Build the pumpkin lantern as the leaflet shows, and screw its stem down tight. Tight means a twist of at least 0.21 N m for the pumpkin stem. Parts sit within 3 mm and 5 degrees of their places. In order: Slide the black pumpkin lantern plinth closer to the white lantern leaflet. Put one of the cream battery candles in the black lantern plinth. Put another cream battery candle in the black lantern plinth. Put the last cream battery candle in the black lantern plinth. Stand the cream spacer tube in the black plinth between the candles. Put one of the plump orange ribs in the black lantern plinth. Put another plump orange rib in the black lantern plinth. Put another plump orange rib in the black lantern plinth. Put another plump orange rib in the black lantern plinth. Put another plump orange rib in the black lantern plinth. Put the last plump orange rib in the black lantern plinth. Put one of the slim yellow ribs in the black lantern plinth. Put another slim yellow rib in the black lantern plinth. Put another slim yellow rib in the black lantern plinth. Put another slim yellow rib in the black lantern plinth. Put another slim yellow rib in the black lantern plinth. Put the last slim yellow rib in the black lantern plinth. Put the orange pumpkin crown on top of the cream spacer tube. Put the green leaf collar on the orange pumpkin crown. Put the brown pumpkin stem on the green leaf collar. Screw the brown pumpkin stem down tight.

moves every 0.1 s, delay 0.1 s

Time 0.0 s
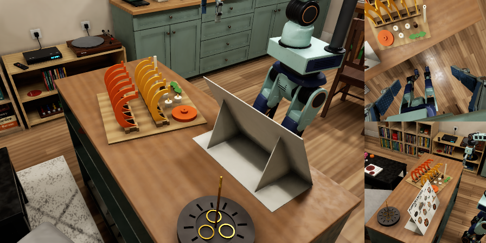C536 R534593590500600500464500593138e616495578

hold
R500497500
R500491500e500491500
R500484500e499483500
R500483500e499481500
R500488500e499486500
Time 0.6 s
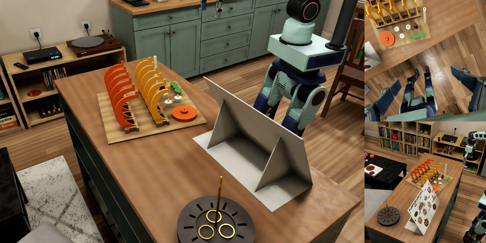C536 R534588590500600500464500593138e616491578

hold
hold
hold
hold
hold
hold
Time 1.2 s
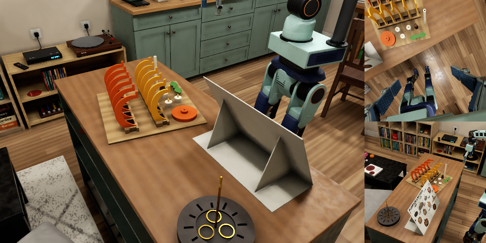C536 R534586590500600500464500593138e616488578

B502504503
B505510508
B508517512
B510522516
B512527520
B513530523
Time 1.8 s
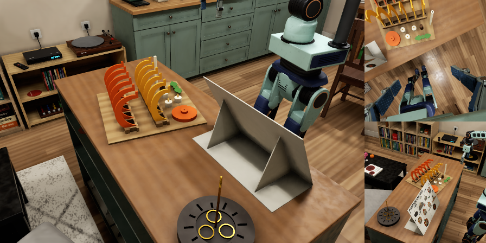C536 R533586579500600500461500592138e616488570

B515533525
B516535526
B516536526
B516536526
B515533525
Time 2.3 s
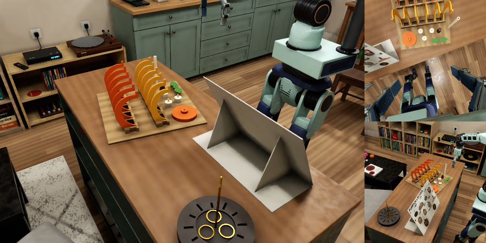C536 R533586549500600500453500588138e617488548

B513530523
B512527520
B510522516
B507516512
B504509508
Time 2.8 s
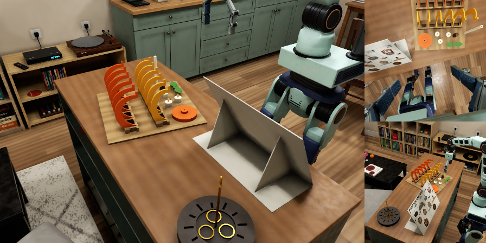C536 R536586523500600501446499584138e619488529

B502504503
hold
hold
hold
hold
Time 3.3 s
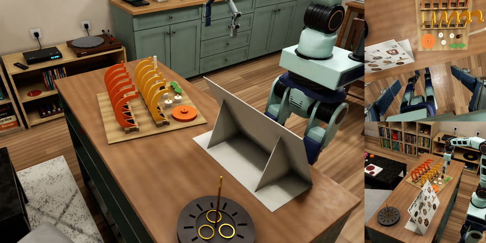C536 R536586519500600501445499583138e619488526

hold
R500500496
R499499482499497502500
R499498457496491505500
R504495430494487507500
R512493411492484508500
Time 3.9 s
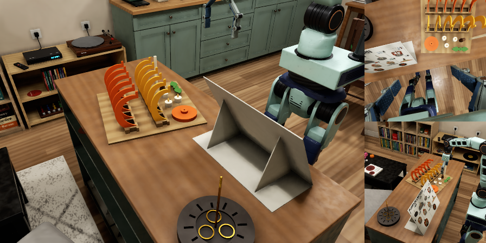C536 R536585510497600498440500580138e621487525

R521490404491483508500
R528489413491484507500
R528490432492487506500
R521493457494491503500
R509497483496496501500
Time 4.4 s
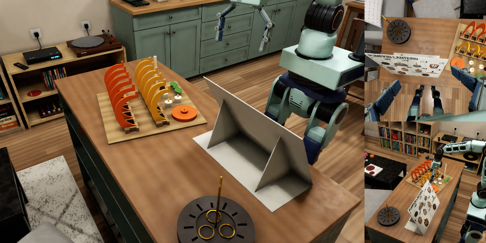C536 R547581465486597482420500560138e627487524

R501499496
hold
hold
R498506492499498500460
R494513482499496501460
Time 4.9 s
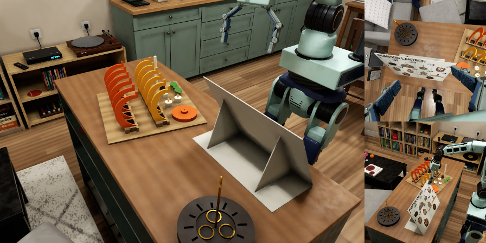C536 R549580460486597478418501557138e627487524

R490522470498494501460
R488527463497493501460
R486531457496492502460
R486532455495491502460
R486532455495491502460
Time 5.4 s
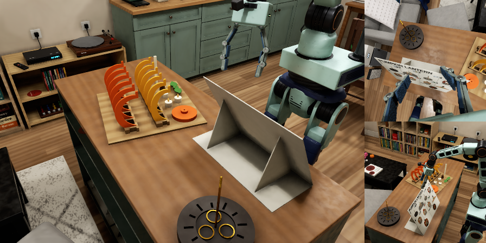C536 R544592444487595473412501547084e616490513

R486533455495491502462
R486534454495491502500
R486534454495491502500
R486534455494491502500
R486534456494491502500
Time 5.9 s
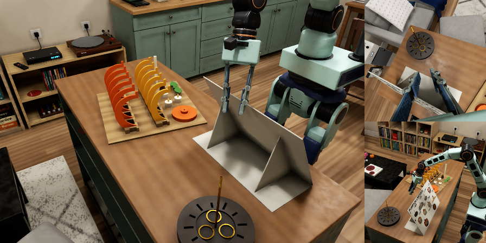C536 R537610420490593464405502531032e599501497

R487534456494492502500
R487534455495493502500
R488535455494494502500
R489535457494495502500
R489533461494496502500
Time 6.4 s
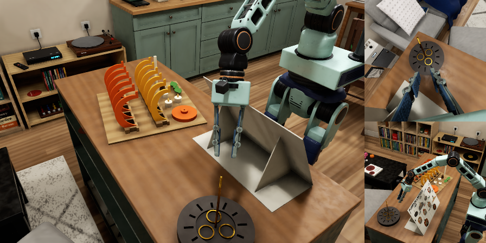C536 R530629396494589455401502517032e584521484

R490531463494497502500
R492524472495499502500
R495515482496499502500
R498506491
hold
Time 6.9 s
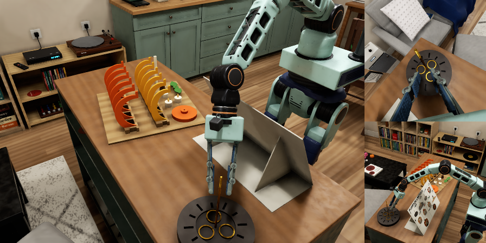C536 R526643379495585448401501511032e576539476

hold
hold
R499500500
hold
R499506497
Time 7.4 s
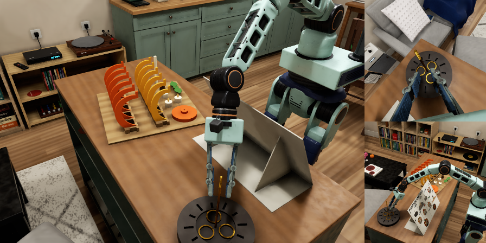C536 R525643379494585447401500511032e576540476

R498516493
R497528488
R496535485
R497534485500501500500
R498527488
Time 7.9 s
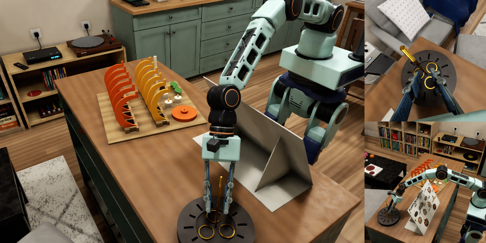C536 R524656373495585448401501511032e575551471

R499517492
R500507497
hold
hold
R500500500500500500468
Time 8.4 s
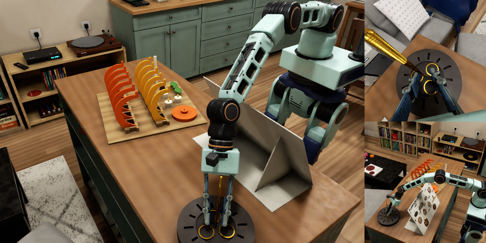C536 R524662371494585448401500512032e575560468

hold
hold
hold
hold
hold
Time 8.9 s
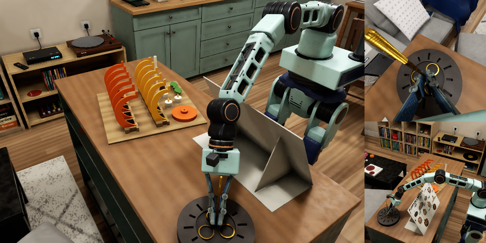C536 R524662371494585448401500512005e575560468

hold
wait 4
R500500501
R502500502
R503500503
R505500504
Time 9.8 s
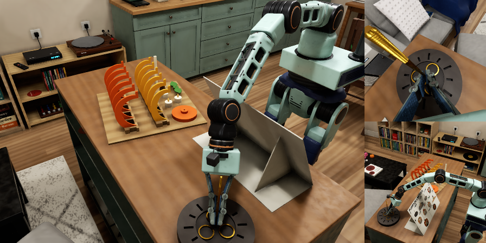C536 R524662371493585447401500512005e575559468

R507500505
R508500506
R509500505
R510500505
R510500505
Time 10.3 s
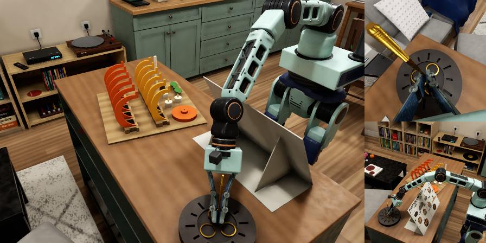C536 R525662372493584447401499513005e574556469

R511500505
R510500505
R510500505
R510500505
R510500505
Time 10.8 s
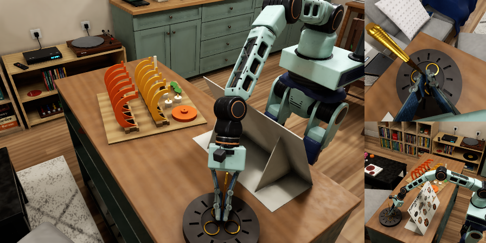C536 R528662374493585447401499512005e575553470

R510500505
R510500505
R510500505
R510500505
R509500504
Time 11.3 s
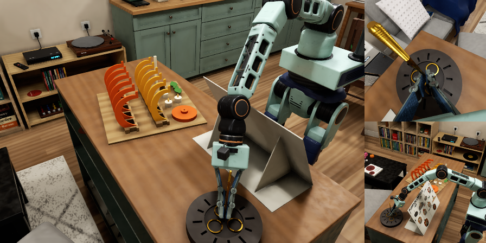C536 R530662376493584447401499513005e574550472

R508500503
hold
hold
hold
R506500502
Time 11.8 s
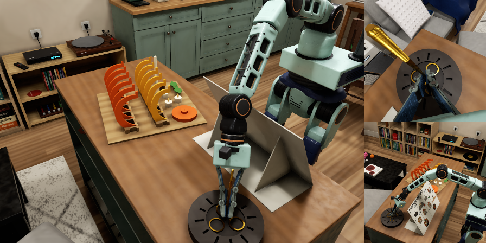C536 R532662376493585447401499512005e575549472

R507500502
R508500503
R508500503
hold
hold
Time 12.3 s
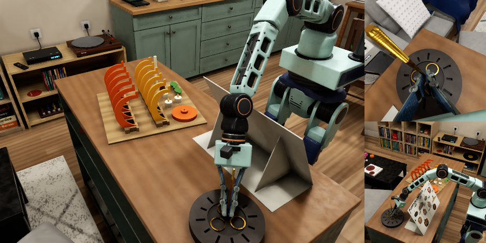C536 R533662377493585447401500512005e575548472

hold
R500499500500500500500
hold
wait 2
R501499500500500500526
hold
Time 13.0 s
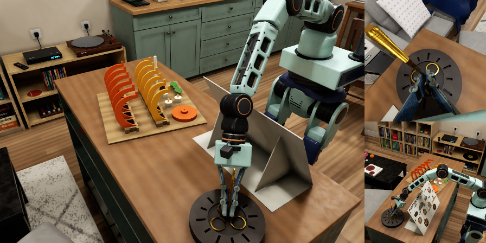C536 R533662377493585447401500512005e575548472

hold
hold
R500501500
hold
hold
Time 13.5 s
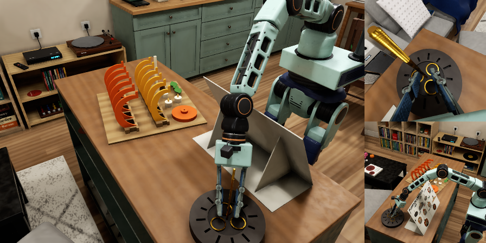C536 R533662377493585447401500512032e575548472

hold
R503490504500499499500
R505480508
R504474510
R501476512501499500521
R495483517501497499500
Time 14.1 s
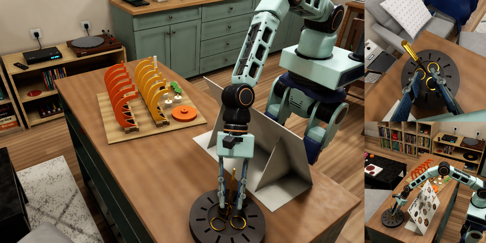C536 R534655380494585447401500512032e575541475

R490490525501495499500
R484494536501491499500
R481494546501489498500
R477493553501488498500
R477493555501487498500
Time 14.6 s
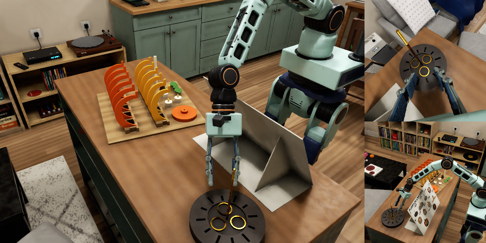C536 R528649396501586448400501500053e569535489

R477493554502487498500
R477494554502488498500
R477494555502489498500
R479494555502490498500e491502526
R480494556502491499500e493500525
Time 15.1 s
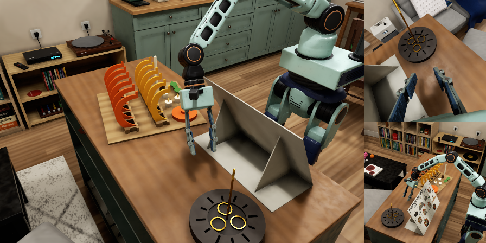C536 R516645426515587453403505478053e560535508

R482493556502492499500e495500525
R484494556502494500500
R486494556502495500500
R490494557502498501500
R494495555502501501500
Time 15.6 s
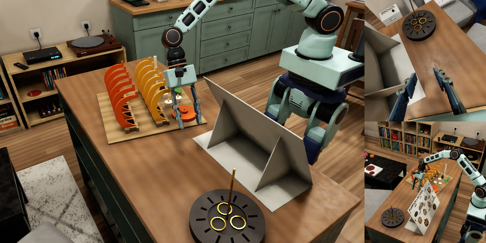C536 R507641457522588458407506465053e557534523

R499496554502503502500
R501497553502505502500
R503499555502508502500
R504501556502510502500
R504503555501510502500
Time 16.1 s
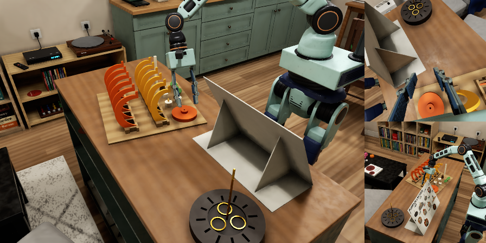C536 R506640486515590459404504473053e563525539

R501504550501510501500
R497506550502510501500
R493508550502511501500
R488509553501512501500
R483509554501511501500
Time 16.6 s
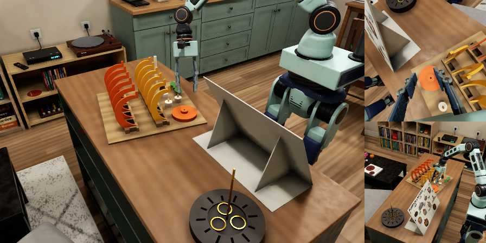C536 R506642514504591459400501492053e569521552

R480509551501510501500
R478509548502509500500
R475509545502508500500
R474509543501507500500
R472508540501505500500
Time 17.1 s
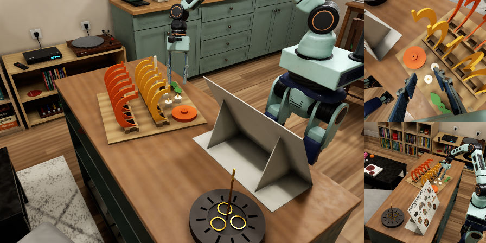C536 R495647542496592461401500511053e567529563

R470506538502504500500
R475505528501503500500
R483504519501502501500
R492502510501501501500
hold
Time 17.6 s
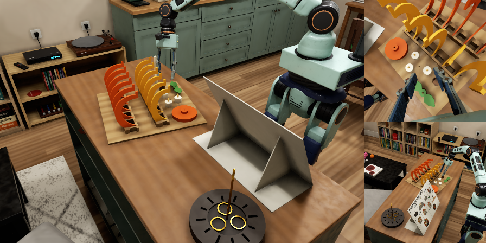C536 R482650559494593462401501517053e561543567

hold
hold
R499511496
R499523492
R499533490
